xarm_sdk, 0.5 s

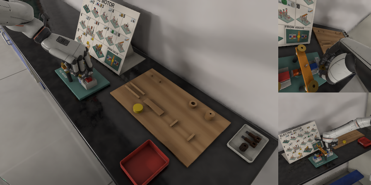R 630 140 91, 2 -4 -100, 37 -93 4, 14, tips 20 44 176, 34 79 178, 9 80 178, -14 57 88, -30 56 79. Base. Camera 216 -368 606, 60 33 -73, 47 -88 -1
arm.set_servo_cartesian([629.6, 140.4, 91.3, 177.7, 0.0, 21.6])
arm.set_gripper_position(87)
arm.move_thumb(20.4, 44.1, 176.2)
arm.move_index(33.8, 78.9, 177.8)
arm.move_middle(8.6, 79.8, 178.2)
arm.move_ring(-13.6, 57.3, 88.2)
arm.move_little(-29.6, 56.2, 79.0)
base.move(0.0, 0.0, 0.0)

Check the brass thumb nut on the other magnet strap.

arm.set_servo_cartesian([629.2, 140.0, 91.4, 177.5, -0.1, 7.0])
arm.set_gripper_position(1)
arm.move_thumb(25.4, 79.1, 163.2)
arm.move_index(30.0, 62.8, 171.7)
arm.move_middle(7.6, 60.8, 168.2)
arm.move_ring(-14.6, 58.8, 80.6)
arm.move_little(-30.0, 58.2, 73.1)
base.move(0.0, -0.1, 0.0)
